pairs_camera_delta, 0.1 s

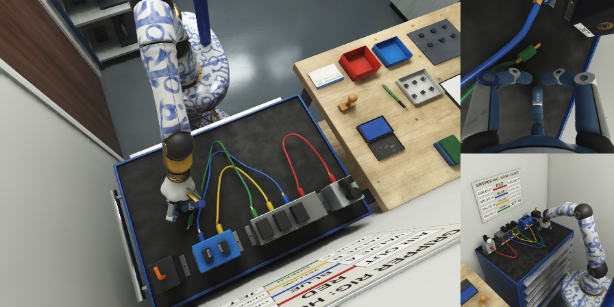R -155 172 756, -13 77 63, -95 9 -31, 18, tips 0 -18 133, 14 9 133, -14 9 132. Base. Camera 786, -1 -35 -94

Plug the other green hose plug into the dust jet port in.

position x=+6 y=+5 z=+0 rotation rx=+0.0 ry=+0.1 rz=+0.4 grip=+11 thumb thumb_x=+0 thumb_y=-5 thumb_z=+0 index index_x=+5 index_y=+3 index_z=+0 middle middle_x=-5 middle_y=+3 middle_z=+0 | base forward=+0 left=+0 turn_left=+0.0
